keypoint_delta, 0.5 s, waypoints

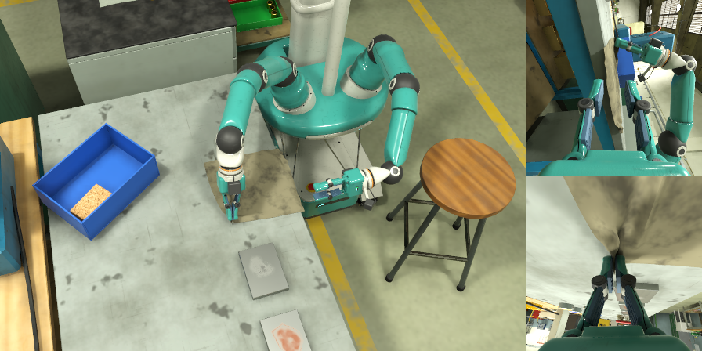R -76 1334 763, 0 90 -44, 96 11 24, 2. L 177 1354 850, -95 0 -30, -5 -98 17, 30. Camera 2222, 1 83 56, 100 -1 0

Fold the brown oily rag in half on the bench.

R500499500503501501494500499 L500500499499500501499500501
